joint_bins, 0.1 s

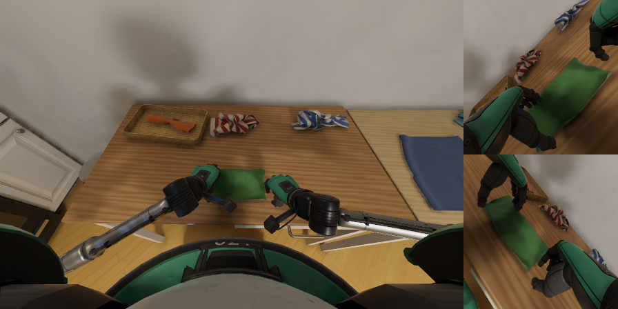R joints 26 70 -75 144 -1 -61 69, 282 -133 873, 6 0 -100, 94 34 6, 13, tips 15 27 124, 15 67 125, 6 43 74, -10 40 66, -21 40 59. L joints 4 39 -50 136 -4 -76 47, 317 64 876, 6 0 -100, -96 26 -5, 79, tips 15 0 125, 21 -94 126, 4 -94 126, -12 -93 122, -28 -94 107. Torso joints 334. Base. Head 0 52. Camera 93 0 1381, 58 0 -81, 0 -100 0

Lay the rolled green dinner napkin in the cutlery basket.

128 128 128 128 128 128 128 35 128 128 128 128 128 128 128 128 128 128 128 128 128 128 128 130 122 128 125 127 125 129 207 128 128 128 128 128 128 128 128 128 128 128 128 128 128 128 128 128 128 128 128 128
